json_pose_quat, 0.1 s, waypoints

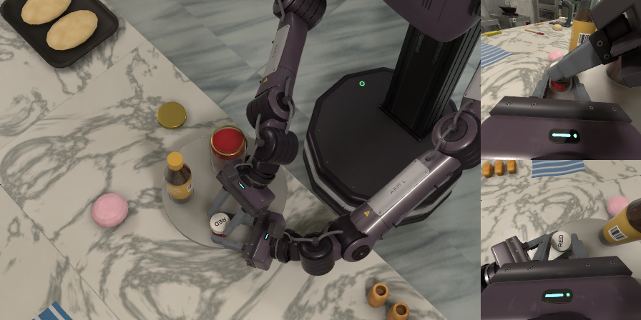R 778 77 142, 67 -4 -74, -6 -100 0, 41. L 779 81 105, 41 -88 -26, -91 -42 0, 44. Camera 1130 521 1579, -30 -32 -90, -73 69 -1
{"right": {"position": [0.778, 0.077, 0.142], "rotation": [0.011, 0.932, -0.029, 0.361], "gripper": 0.041}, "left": {"position": [0.779, 0.081, 0.105], "rotation": [0.328, 0.667, -0.428, 0.514], "gripper": 0.044}}

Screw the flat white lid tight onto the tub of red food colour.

{"right": {"position": [0.778, 0.079, 0.142], "rotation": [0.012, 0.932, -0.027, 0.360], "gripper": 0.054}, "left": {"position": [0.780, 0.081, 0.105], "rotation": [0.330, 0.669, -0.424, 0.514], "gripper": 0.034}}
